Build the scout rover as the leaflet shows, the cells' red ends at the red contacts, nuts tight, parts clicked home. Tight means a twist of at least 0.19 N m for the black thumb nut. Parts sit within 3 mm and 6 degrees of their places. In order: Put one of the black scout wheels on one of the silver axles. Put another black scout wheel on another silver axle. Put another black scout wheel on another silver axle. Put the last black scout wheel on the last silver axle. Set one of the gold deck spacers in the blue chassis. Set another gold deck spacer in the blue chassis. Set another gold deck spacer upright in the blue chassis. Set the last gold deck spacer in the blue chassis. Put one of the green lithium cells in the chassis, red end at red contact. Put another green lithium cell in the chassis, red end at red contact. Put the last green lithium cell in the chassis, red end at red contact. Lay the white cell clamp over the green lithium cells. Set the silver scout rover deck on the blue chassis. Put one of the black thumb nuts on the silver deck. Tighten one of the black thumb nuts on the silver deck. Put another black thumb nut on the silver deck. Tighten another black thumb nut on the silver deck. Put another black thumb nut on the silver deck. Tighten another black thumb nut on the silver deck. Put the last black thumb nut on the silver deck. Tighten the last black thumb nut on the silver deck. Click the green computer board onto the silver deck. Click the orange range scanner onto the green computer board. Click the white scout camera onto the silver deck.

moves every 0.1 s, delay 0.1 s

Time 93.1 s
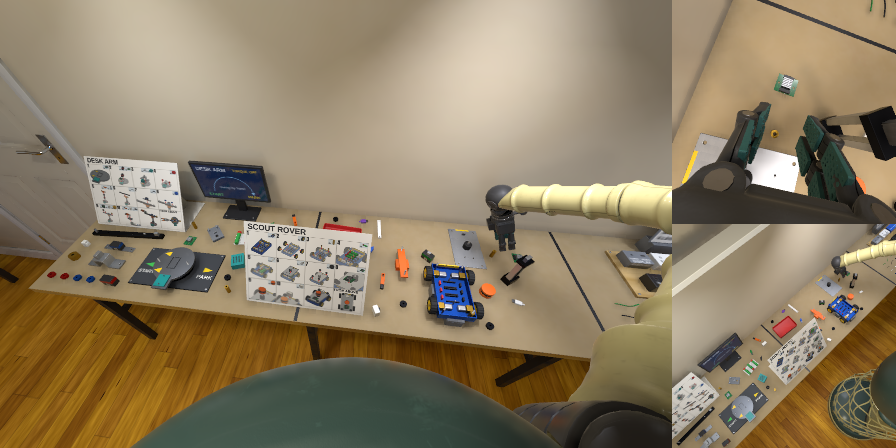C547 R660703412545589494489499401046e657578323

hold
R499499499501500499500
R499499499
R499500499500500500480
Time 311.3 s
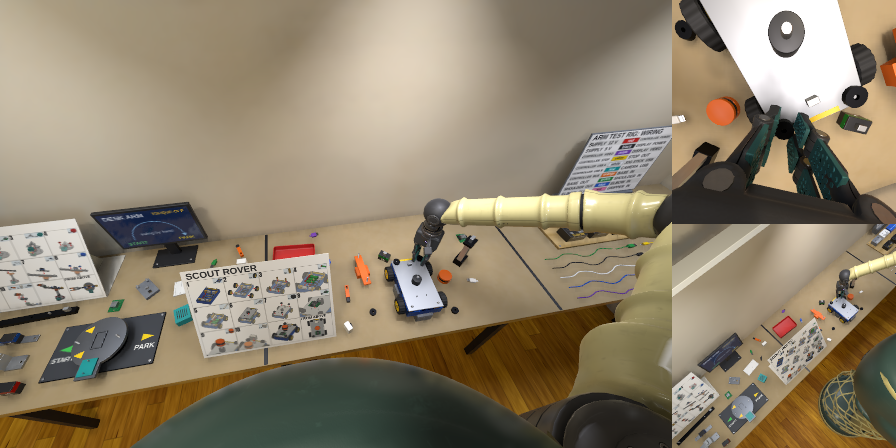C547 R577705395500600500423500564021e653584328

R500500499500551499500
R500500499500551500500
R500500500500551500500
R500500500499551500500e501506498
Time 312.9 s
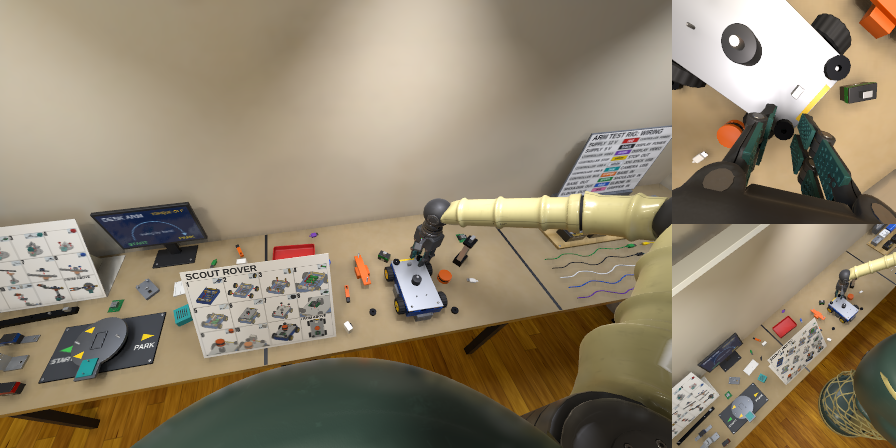C547 R577705395500600499441500581031e654585327

R499499500500449500500
R499499499500449500500
R499500499500449500500e500500500
R500499500500449500500
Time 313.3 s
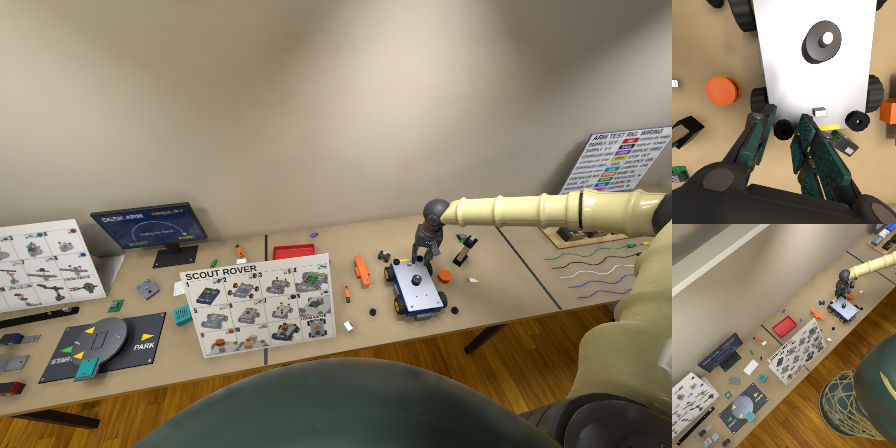C547 R577705395500600500401500516031e653583328

R500500500500450500500
R499499500500449500500
R499499500500449500500
R499499500500449500500e500499500
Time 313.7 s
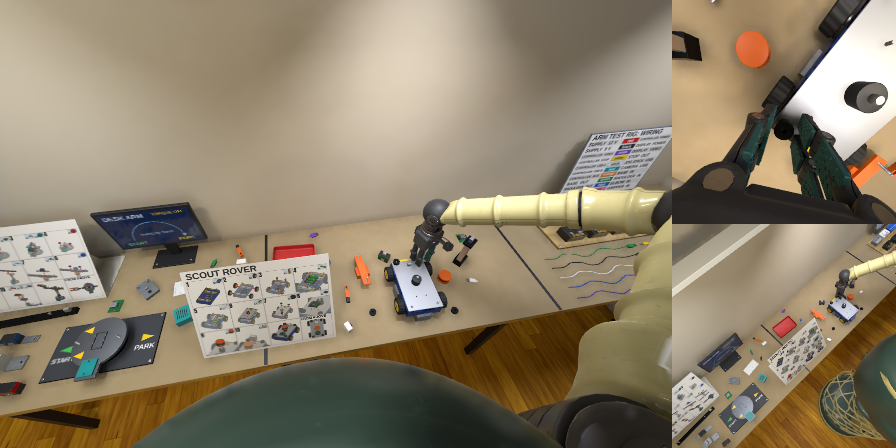C547 R576705395500600500418500442031e652582329

R500500500500449500500
R500500499500449500500
R500500499500449500500
R500500500499449500500
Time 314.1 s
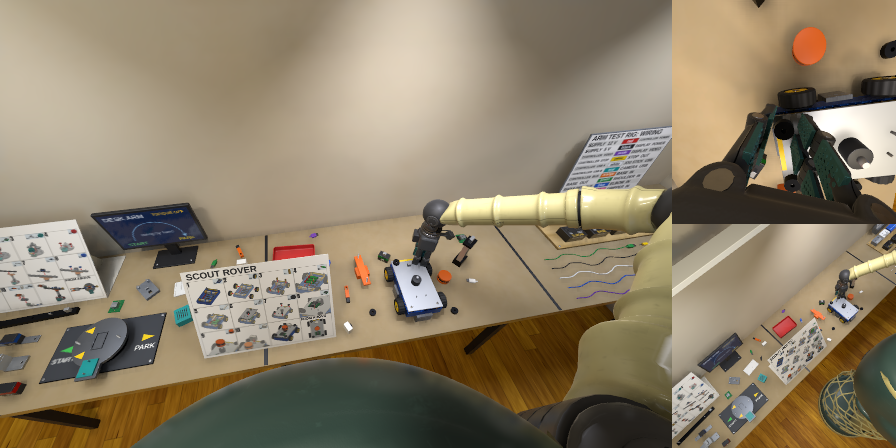C547 R576706395500600500483500402031e652582330

R499499500499450500500e499498502
R499499499500450500500
R500499500500449500500
R500498501500449500500e499497502
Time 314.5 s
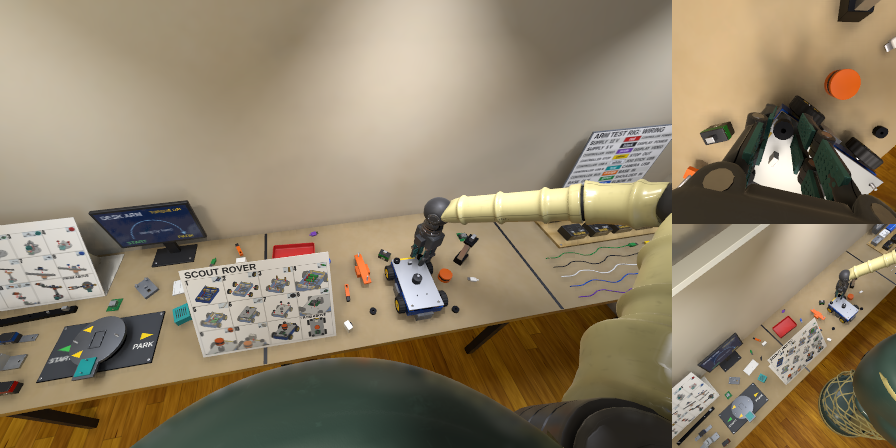C547 R577703395500600500556500417031e651578330

R499500500500449500500
R499501499500449500500
R499500500500449500500
R499499500500449500500e500499501
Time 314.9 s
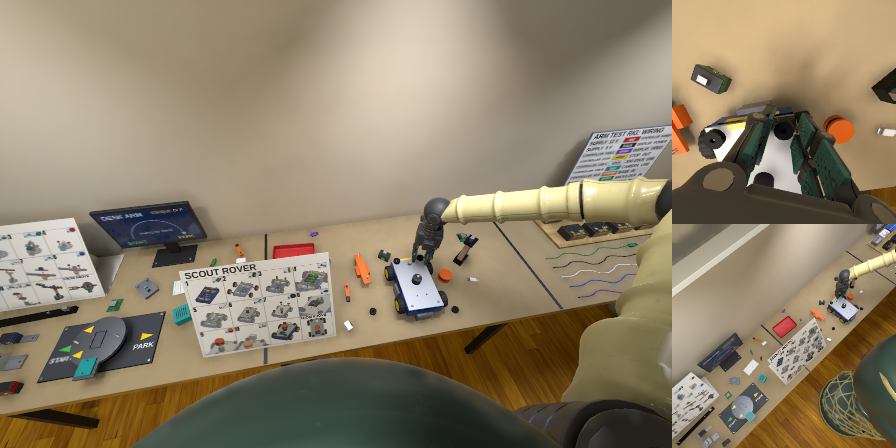C547 R577704395500600500598500480031e651577331

R499499500500449500500
R500500499500449500500
R500500499500459500500
R499499500500479500500
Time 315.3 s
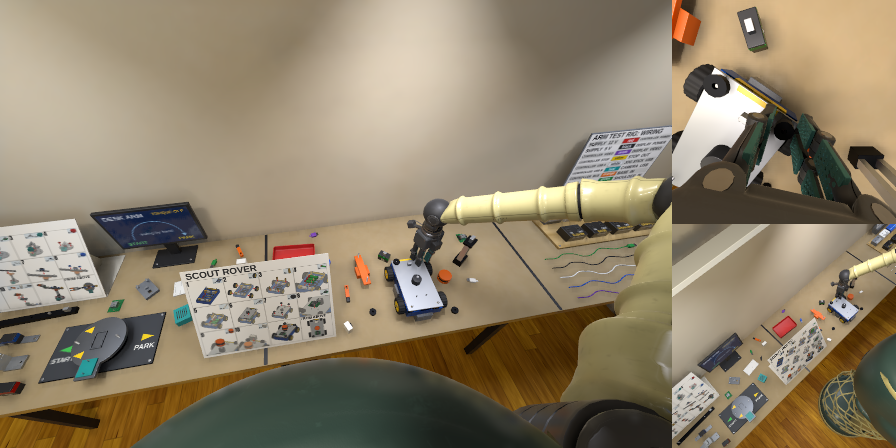C547 R577705395500600500585500553031e650577332

hold
hold
hold
R500499500500512500483
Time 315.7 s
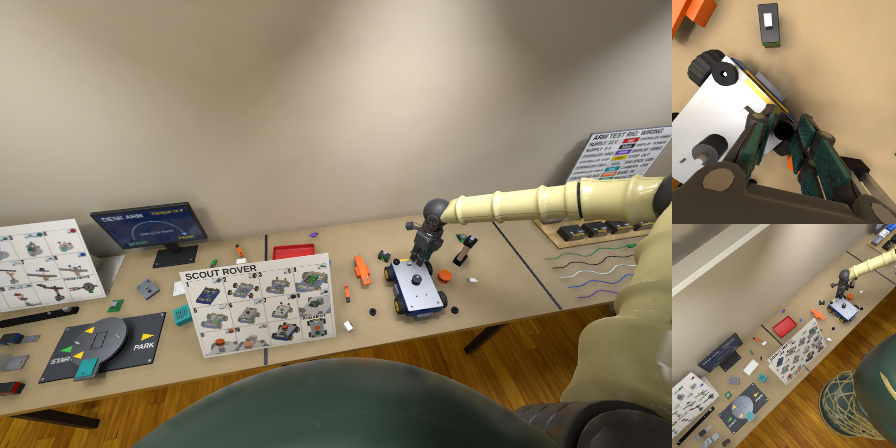C547 R576705395500600500579500562031e650576332

R500499499500526500500e503504497
R499500499500538500500
R500500499500546500500
R500500499500550500500
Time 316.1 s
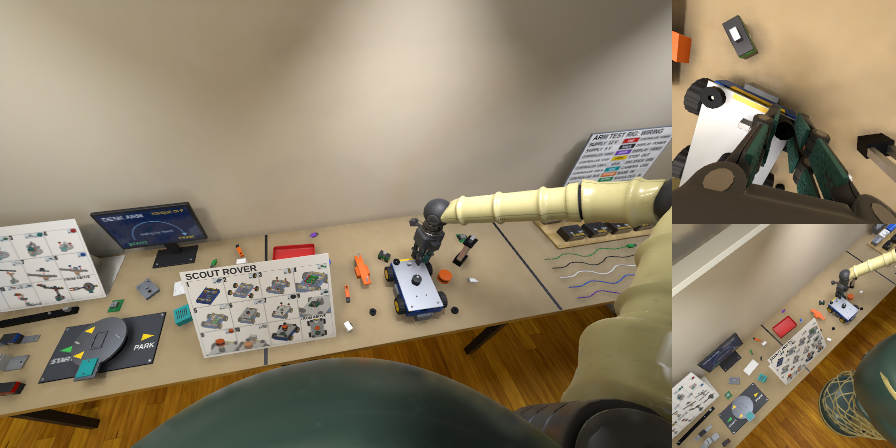C547 R576705395500600500597500523022e650577331

R499500499500551499500e502505499
R499500499500551499490
R499500499500551500500
R499500499500551500500
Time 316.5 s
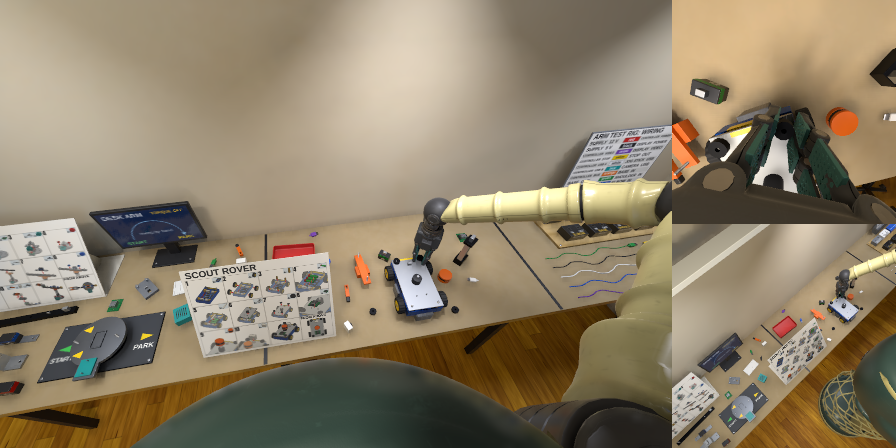C547 R576704395500600500585500448021e651578331

R499500499500551500500
R499500499500551500500e501505498
R499500499500550500500
R499500499500551500500
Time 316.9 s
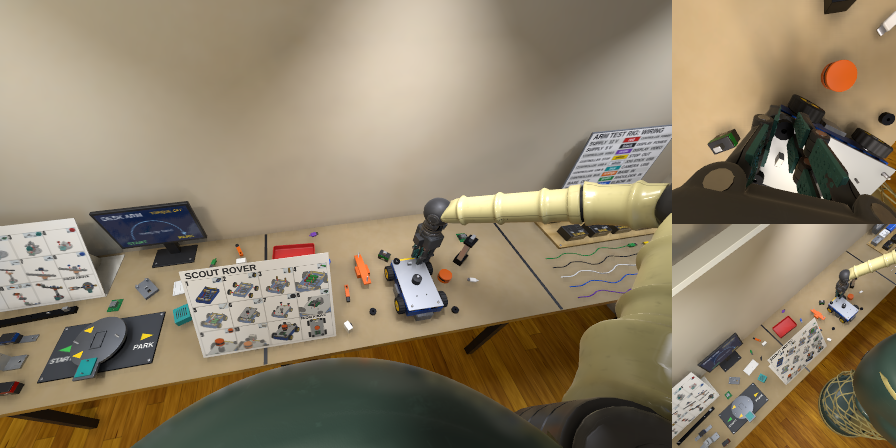C547 R577704395500600500525500403021e651578330

R499500499500551500500
R499500500500551500500e502506497
R499500500500551500500
R499500499500551500500
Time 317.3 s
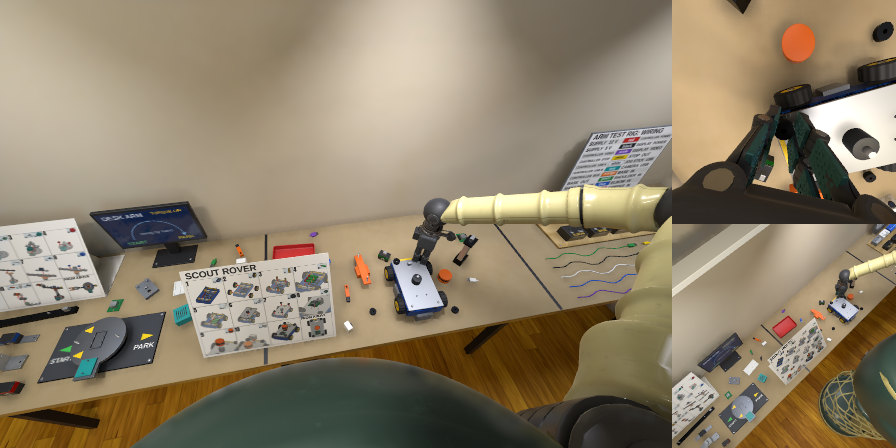C547 R577705395500600500450500414021e652581329

R499500500500551500500
R499500500500551500500
R499500500500551500500e502506497
R499500500500551500500
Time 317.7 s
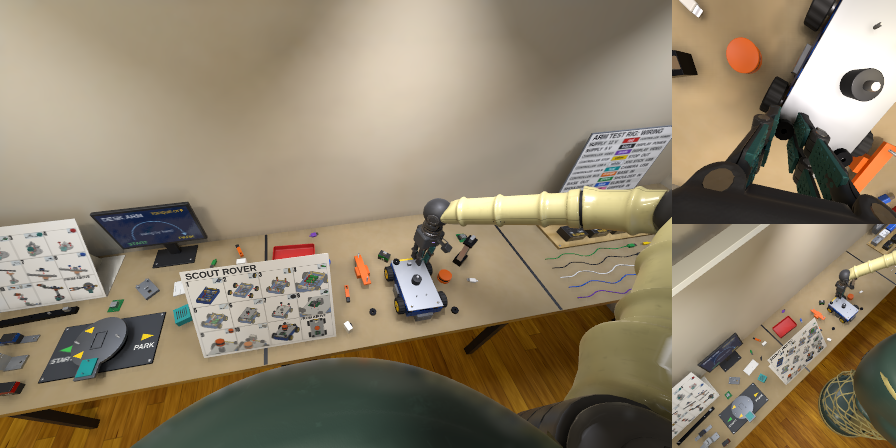C547 R577705396500600500404500473021e652582329

R500500500500551500500
R500500500500551500500
R499500500500551499500
R500500500500551499500e501504499
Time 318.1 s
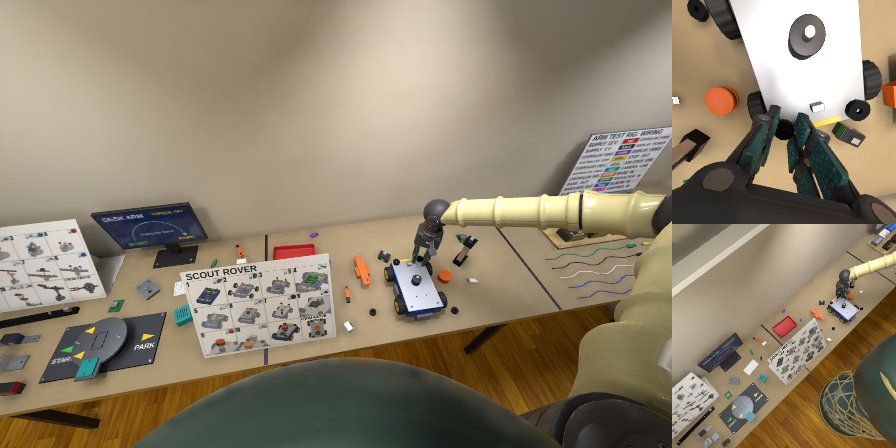C547 R577706395500600500413500549021e653584328

R500500500500551499500
R500500500500551499500
R500500500500550499500e501505498
R500500500500550499500
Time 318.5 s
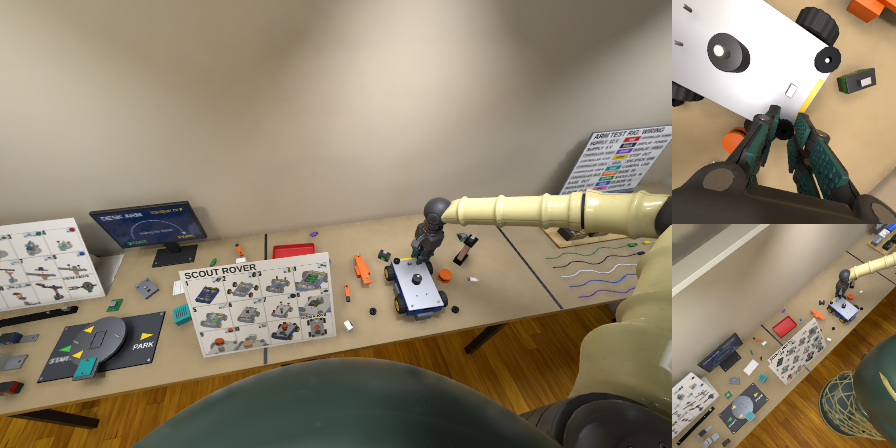C547 R576704395500600500472500596021e654584327

R500500500500551500500
R499500500500542500500
R499500500500521500500
hold
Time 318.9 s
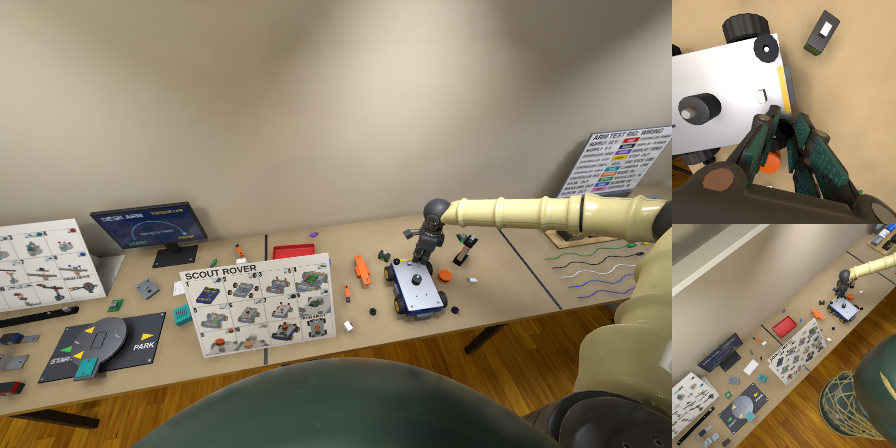C547 R577705395500600500536500593021e654586327

hold
R500500499500489500515
R500500499500475500510
R499500500500462500500
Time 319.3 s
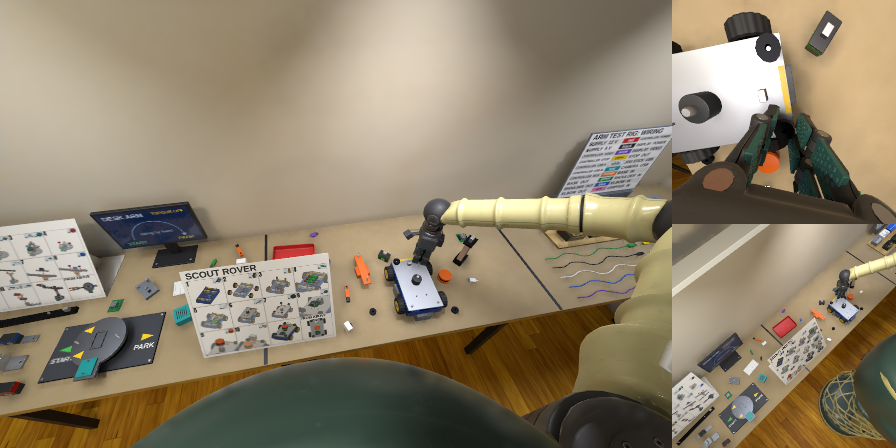C547 R577705395500600500526500597032e654586327

R499499500500454500500e499500501
R500499500500450500500
R500500499500449500500
R499500500500449500500
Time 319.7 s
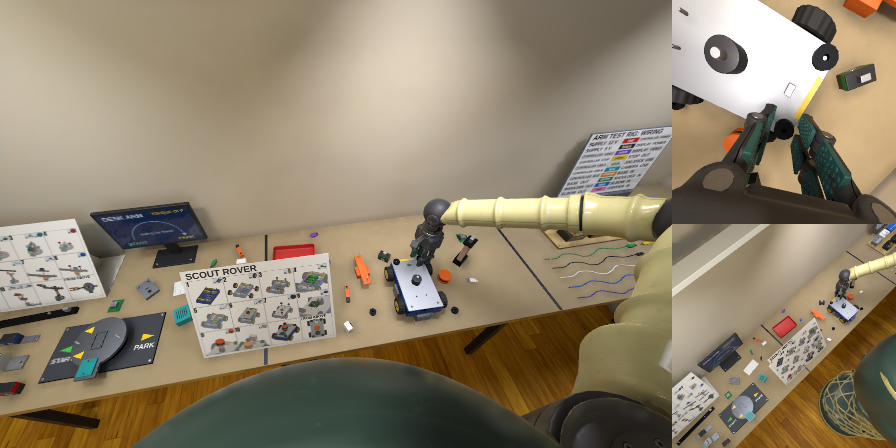C547 R577705395500600500457500590032e654585327

R499499501500449500500
R499499500500449500500e499497502
R499500499500449500500
R500499499500449500500
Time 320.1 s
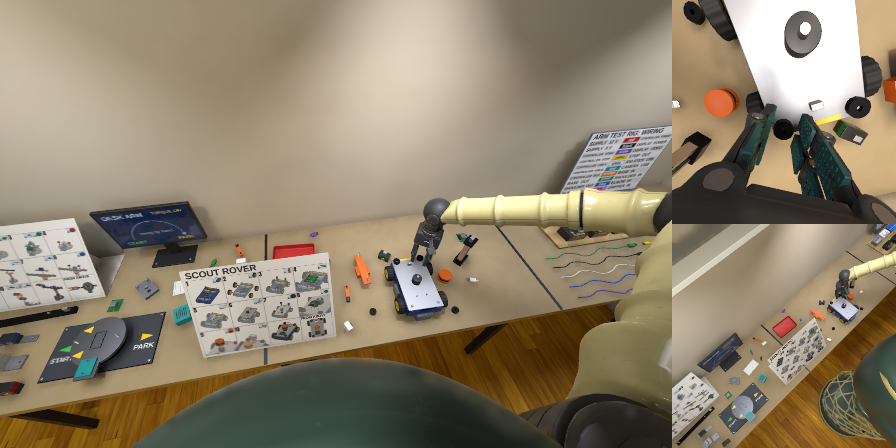C547 R576704396500600500406500535032e653582328

R500499500500449500500e500497500
R499500500500449500500
R499500500500450500500
R499499500500450500500e499500501
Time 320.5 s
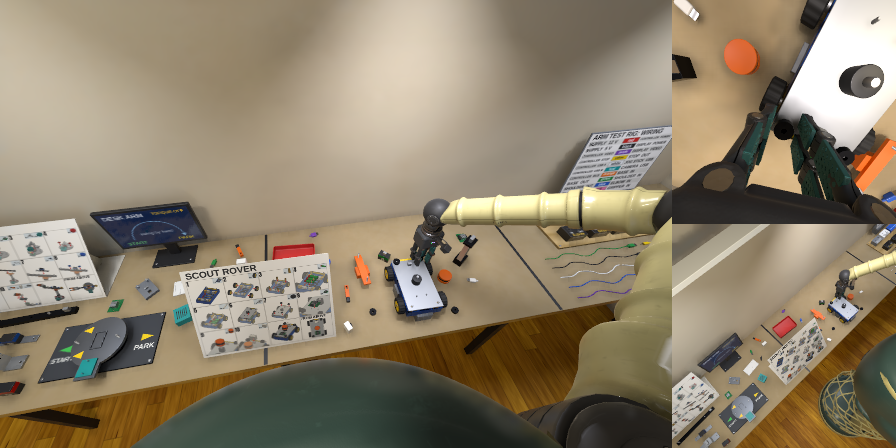C547 R576705396500600500409500459032e652582329

R500499499500449500500
R500499499500449500500
R499499500500449500500
R499499500499449500500
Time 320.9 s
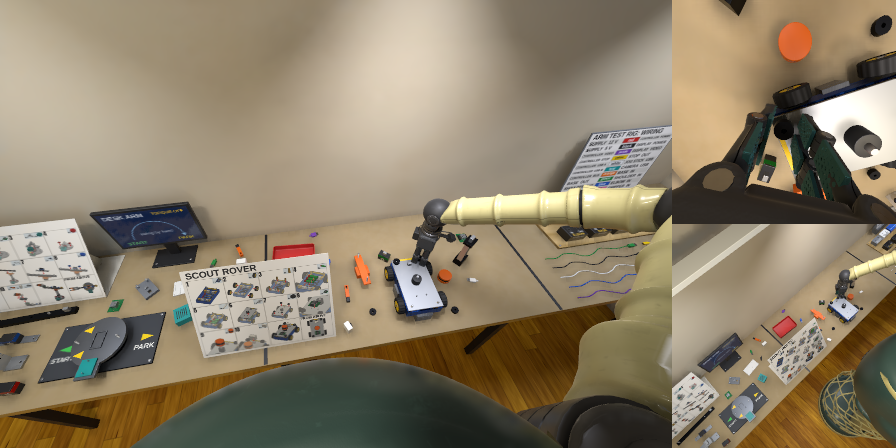C547 R576705396500600500463500407032e652581330

R500500499499449500500e499500501
R499499500500449500500
R500499499500449500500
R500499500500449500500
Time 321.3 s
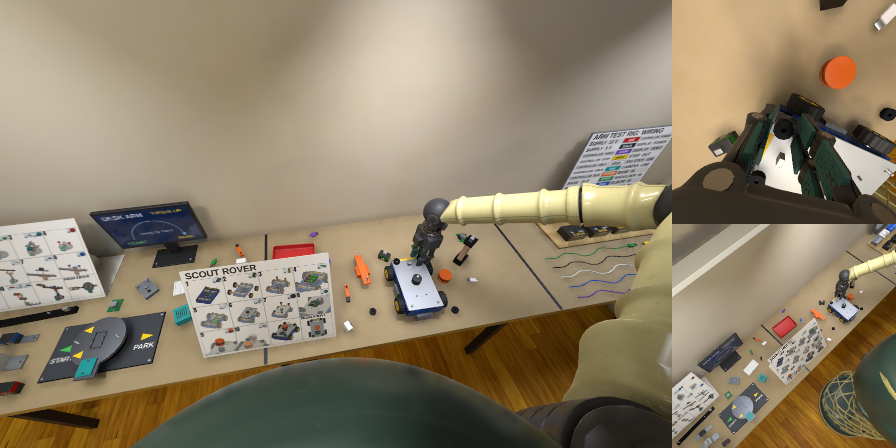C547 R576705395500600500539500408032e651580330

R499500499500449500500
R499499500500449500500e500498502
R500500500500450500500
R500501500500449500500
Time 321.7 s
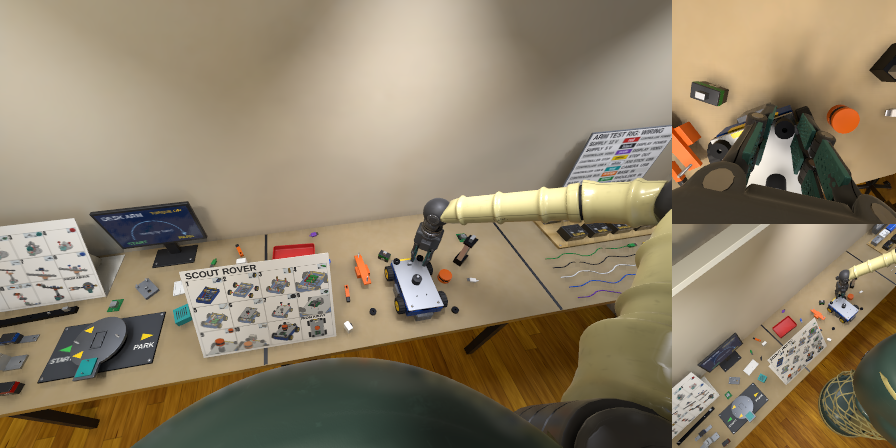C547 R577704395500600500592500462032e651578331

R499500500500449500500e500499501
R499499500500449500500
R500499499500449500500
R500499499500459500500
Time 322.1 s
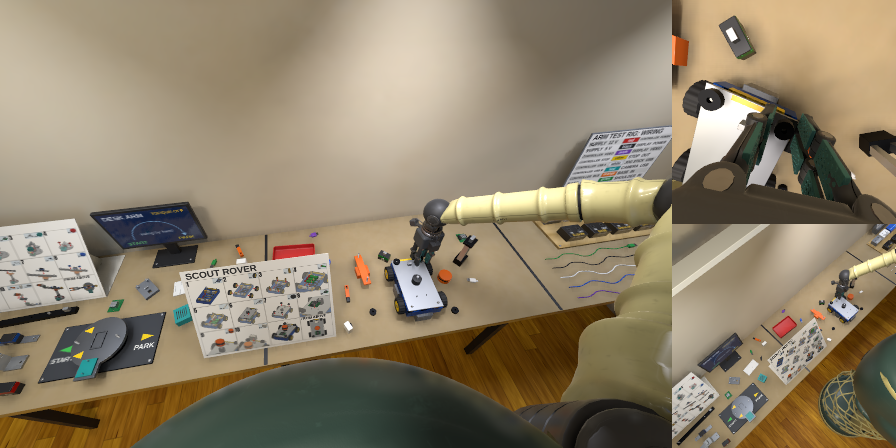C547 R577705395500600500593500538032e650577332

R500500499500479500500
R499499500
R499499500
hold
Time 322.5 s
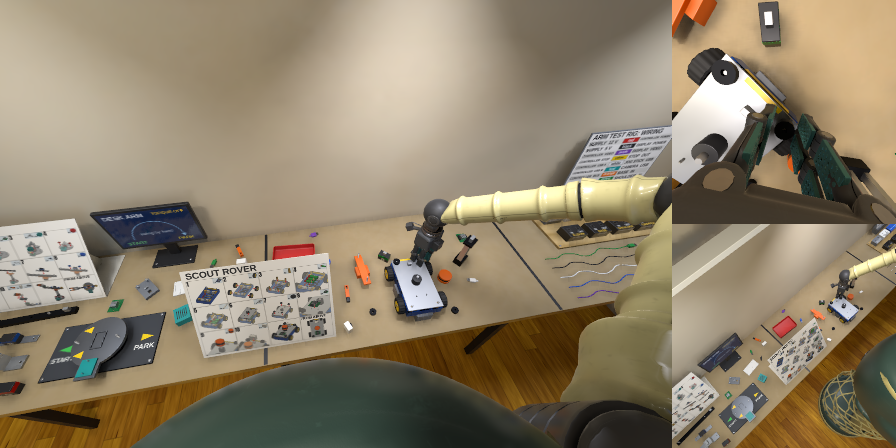C547 R577705395500600500578500562032e650576332

R500500500500506500483
R500500500500517500500
R499499500500529500500e502504498
R499499500500541500500
